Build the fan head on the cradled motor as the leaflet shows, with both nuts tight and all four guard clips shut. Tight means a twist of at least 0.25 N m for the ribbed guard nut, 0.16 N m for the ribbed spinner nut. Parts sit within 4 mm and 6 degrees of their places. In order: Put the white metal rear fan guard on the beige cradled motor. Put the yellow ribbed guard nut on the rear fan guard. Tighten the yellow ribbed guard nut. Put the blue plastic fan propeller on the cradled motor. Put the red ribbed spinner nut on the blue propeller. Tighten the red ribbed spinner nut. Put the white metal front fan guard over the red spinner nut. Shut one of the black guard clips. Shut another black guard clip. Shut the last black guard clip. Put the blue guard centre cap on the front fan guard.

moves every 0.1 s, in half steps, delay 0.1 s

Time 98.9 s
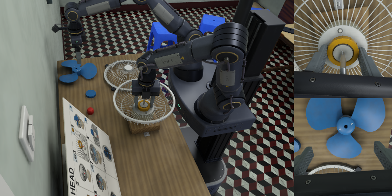C545 R435693511500600500473500596110e508613528 L518697435501600501600499506054e571592400

L503498500500518500500
L503498500500522500500
L501498501500524500500
L501498501500524500500
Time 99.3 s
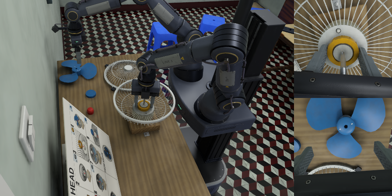C545 R435693511500600500473500596110e508613528 L518697435501600500600499493055e571593399

L501498501500524500500
L503498500500518500500
L501498499500512500500
L503498500500510500500
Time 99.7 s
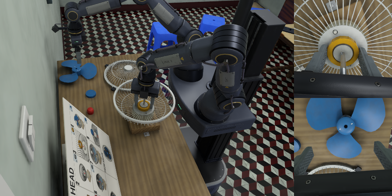C545 R435693511500600500473500596110e508613528 L518697435501600500598499481055e571593398

L501498501500508500500
L501498501500508500500
L503498500501508501500
L501498499501510501500
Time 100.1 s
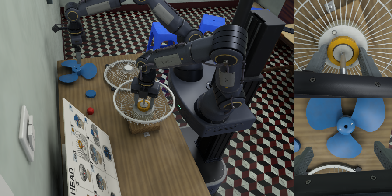C545 R435693511500600500473500596110e508613528 L518697435501600501597500476054e571593398

L501498499500510500500
L501498501500510500500
L501498501500516500500
L501498501500522500500
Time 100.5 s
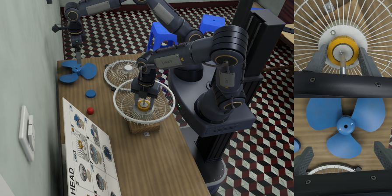C545 R435693511500600500473500596110e508613528 L518697435501600501595500468055e571593397

L501498499500522500500
L501500499500518500500
L501500499500512500500
L501500501500510500500
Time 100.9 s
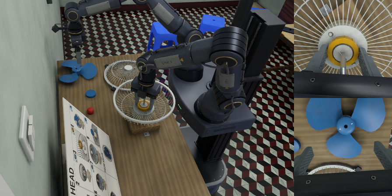C545 R435693511500600500473500596110e508613528 L518697435501600501591499458055e570594397

L503498500500508500500
L503498500500508500500
L503498500500508500500
L503498500500510500500
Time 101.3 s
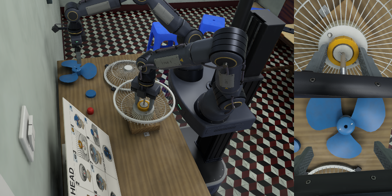C545 R435693511500600500473500596110e508613528 L518697435501600501589499454055e570594396

L503498500500510500500
L503498500500510500500
L503498500500510500500
L503498500500510500500
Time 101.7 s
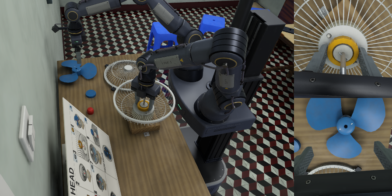C545 R435693511500600500473500596110e508613528 L518697435501600501586500449055e570594396

L503498500500510500500
L503498500500510500500
L503500500500508500500
L503500500500508500500
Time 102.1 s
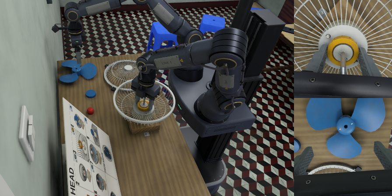C545 R435693511500600500473500596110e508613528 L518697435501600501583500444055e570594396

L503500500500510500500
L503498500500510500500
L503498500500510500500
L503498500500514500500
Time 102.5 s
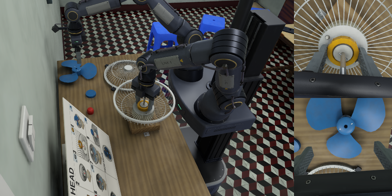C545 R435693511500600500473500596110e508613528 L518697435501600501579500439055e570595396

L503498500500520500500
L503498500500496500500
hold
hold
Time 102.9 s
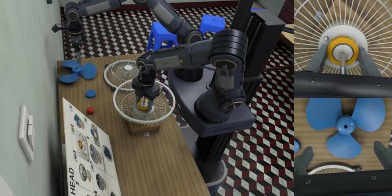C545 R435693511500600500473500596110e508613528 L519697435501600501578500437055e570595395

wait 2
L503498500500500500540
L503498500500500500540
L503498500500500500540
L503498500500500500540
L503498500500500500540
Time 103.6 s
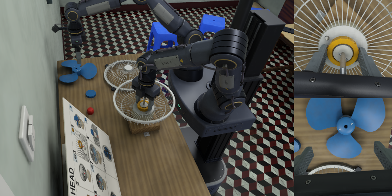C545 R435693511500600500473500596110e508613528 L519697435501600501578500437070e570595395

L500500500500500500534
L500500500
hold
hold
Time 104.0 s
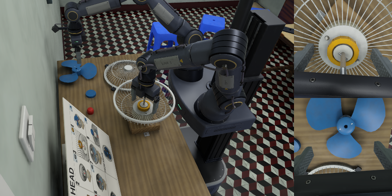C545 R435693511500600500473500596110e508613528 L518697435501600501578500437104e570595395

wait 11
L503498500500494500500
L503498500500472500500
L503498500500450500500
L501500499500436500500
L501500499499434501500
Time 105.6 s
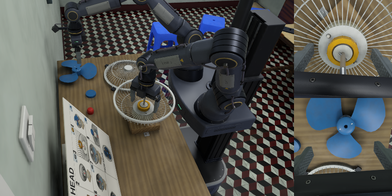C545 R435693511500600500473500596110e508613528 L519697435501600501593500464104e571594397

L500498500499436501500
L501498501500442500500
L503498500500464500500
L503500500500488500500
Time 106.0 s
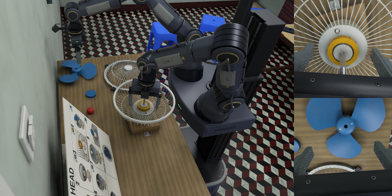C545 R435693511500600500473500596110e508613528 L518697435500600501600500502104e572592400

hold
hold
L501498499
hold
hold
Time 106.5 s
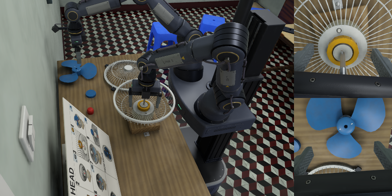C545 R435693511500600500473500596110e508613528 L518697435500600501600500502104e572592399

L501500501500500500460
L501500501500500500460
L501498499500500500460
L501498499
L503498500500500500460
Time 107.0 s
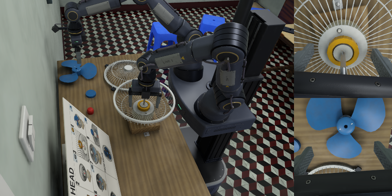C545 R435693511500600500473500596110e508613528 L518697435500600501600500502091e572592399

L503500500500500500460
L503500500500500500460
L503500500500500500460
L503500500500500500490
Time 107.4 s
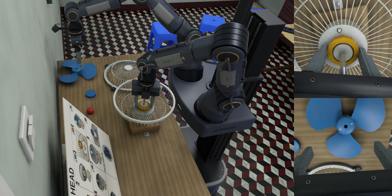C545 R435693511500600500473500596110e508613528 L518697435500600501600500502054e571592399

L503500500500500500490
L503498500500500500490
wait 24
L500498500500502500500
L500498500500510500500
L500498500500518500500
L501498501500524500500
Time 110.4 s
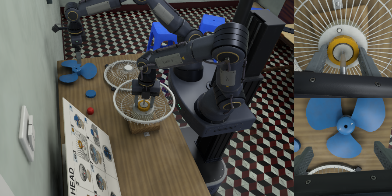C545 R435693511500600500473500596110e508613528 L518697435500600501600500497054e571592399

L501500501500526500500
L503498500500500500500
hold
L503498500500492500500
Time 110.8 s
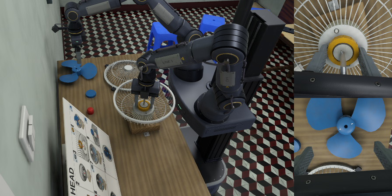C545 R435693511500600500473500596110e508613528 L518697435500600501600500492054e571593399

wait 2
L501498499500496500540
L501498499500496500540
L501500499500496500540
L501500499500496500540
L501498501500498500540
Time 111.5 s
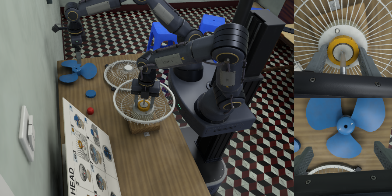C545 R435693511500600500473500596110e508613528 L518697435500600501600500493065e571593399

L501498501500498500531
hold
hold
hold
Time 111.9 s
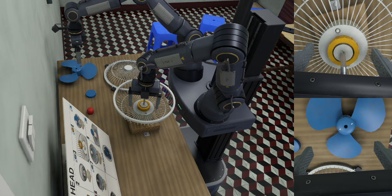C545 R435693511500600500473500596110e508613528 L518697435501600501600499494103e571593399

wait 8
L503498500500500500460
L503498500500500500460
L503500500500500500460
L503500500500500500460
L503500500500500500460
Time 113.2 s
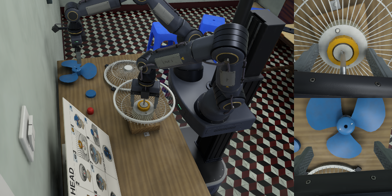C545 R435693511500600500473500596110e508613528 L518697435501600501600499494072e571593399

L500498500500500500461
hold
hold
hold
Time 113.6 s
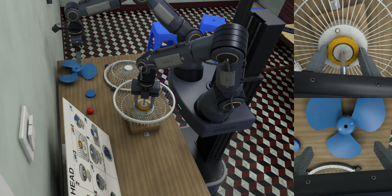C545 R435693511500600500473500596110e508613528 L518697435501600501600499494054e571593399

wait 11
L501498501499502501500
hold
hold
L500498500501502501500
hold
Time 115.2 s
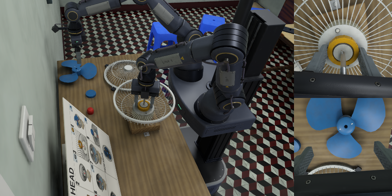C545 R435693511500600500473500596110e508613528 L518697435501600500600499494054e571593399

hold
hold
hold
hold
L501498501
hold
hold
hold
hold
hold
hold
L501500501500504500500
hold
L501498501500500500500
hold
hold
hold
hold
hold
hold
L500498500
hold
L503498500500502500500
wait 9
L501498501500502500515
hold
hold
hold
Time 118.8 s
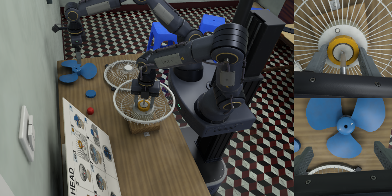C545 R435693511500600500473500596110e508613528 L518697435501600501600499494054e571593399

hold
hold
L501496499
L503488497500498500500
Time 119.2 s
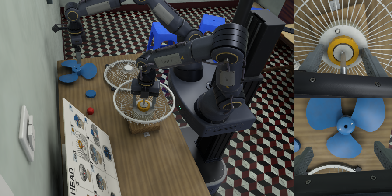C545 R435693511500600500473500596110e508613528 L518697435501600501600499493069e571593399

L504470499500496500500
L503450500499492501500
L501432501499488501500
L503418500499484501500
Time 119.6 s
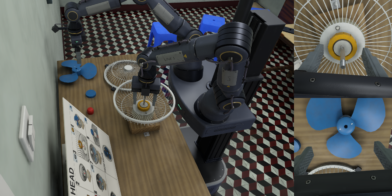C545 R435693511500600500473500596110e508613528 L518688435500600500600500499069e577590400

L501422499500480500500
L501432499500476500500
L501450493500472500500
L504458484500466500500
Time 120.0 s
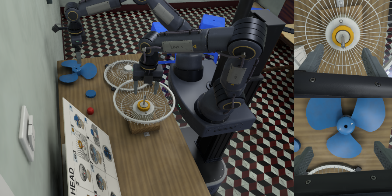C545 R435693511500600500473500596110e508613528 L518674434500600500599500515069e584588400

L508464477500464500500
L511470472500464500500
L511472466500464500500
L513474465500464500500
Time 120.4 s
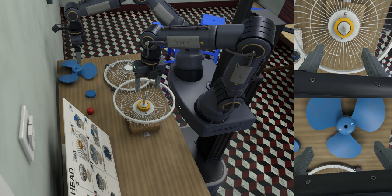C545 R435693511500600500473500596110e508613528 L520668429500600500593500538069e590587400

L513478462500464500500
L513482462500464500500
L514484463500464500500
L514484466500464500500
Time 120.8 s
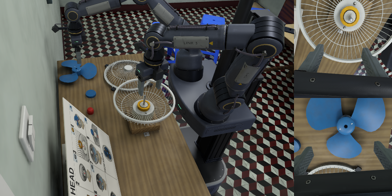C545 R435693511500600500473500596110e508613528 L522663421500600500580500560069e596586400

L514486466500464500500
L515488467499464499500
L515488467499464499500
L515488467500464500500
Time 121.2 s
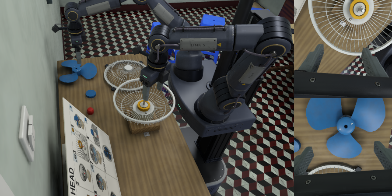C545 R435693511500600500473500596110e508613528 L525660413500600500559500581069e601586400

L514488466500464500500
L514488466500464500500
L515488465499464501500
L518488465499464501500
